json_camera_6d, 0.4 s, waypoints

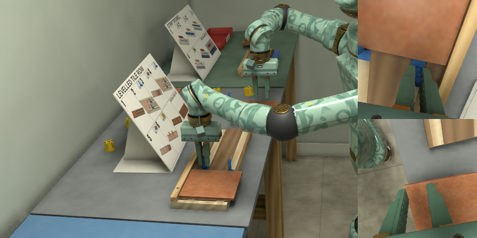R 279 -82 1873, 10 92 38, -96 -1 27, 26. L 75 124 1643, 10 92 38, -96 -1 28, 8. Base. Camera 799, -10 -92 -38
{"right": {"position": [0.279, -0.082, 1.873], "rotation": [-0.255, 0.391, -0.885, -0.962, -0.011, 0.272], "gripper": 0.026}, "left": {"position": [0.075, 0.124, 1.643], "rotation": [-0.256, 0.395, -0.882, -0.961, -0.006, 0.276], "gripper": 0.008}, "base": [0.000, 0.000, 0.000]}

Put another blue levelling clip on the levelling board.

{"right": {"position": [0.279, -0.082, 1.873], "rotation": [-0.255, 0.391, -0.885, -0.962, -0.011, 0.272], "gripper": 0.026}, "left": {"position": [0.071, 0.130, 1.629], "rotation": [-0.257, 0.389, -0.885, -0.961, -0.002, 0.278], "gripper": 0.000}, "base": [0.000, 0.000, 0.000]}
